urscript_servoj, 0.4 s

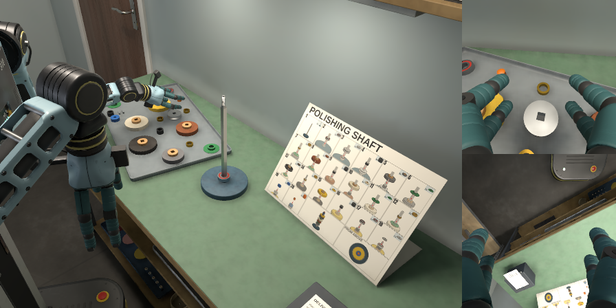R joints 49 82 -22 127 -77 115 135, 339 -332 353, 0 0 -100, 0 100 0, 112, tips 19 -66 131, 19 66 131, -19 66 131, -19 -66 131. L joints -11 18 20 100 -5 -39 120, 498 526 82, 72 48 -50, 56 -83 0, 68, tips 19 42 131, 19 -42 131, -19 -41 132, -19 42 131. Torso joints 743. Base. Camera 453 -816 812, 16 78 -60, 98 -20 0
servoj([0.8548, 1.4232, -0.3779, 2.2214, -1.3448, 2.0107, 2.3600]) # right
rq_move(0) # right
set_thumb([0.019, -0.066, 0.131]) # right
set_index([0.019, 0.066, 0.131]) # right
set_middle([-0.019, 0.066, 0.131]) # right
set_ring([-0.019, -0.066, 0.131]) # right
servoj([-0.1948, 0.3076, 0.3494, 1.7474, -0.0898, -0.6794, 2.0927]) # left
rq_move(100) # left
set_thumb([0.019, 0.042, 0.131]) # left
set_index([0.019, -0.042, 0.131]) # left
set_middle([-0.019, -0.041, 0.132]) # left
set_ring([-0.019, 0.042, 0.131]) # left
set_torso([0.743])
set_base([0.000, 0.000, 0.0000])

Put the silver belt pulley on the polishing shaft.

servoj([-0.1879, 0.2932, 0.3471, 1.7272, -0.1099, -0.6631, 2.0976]) # left
set_ring([-0.019, 0.041, 0.132]) # left
set_base([0.000, 0.000, -0.0001])
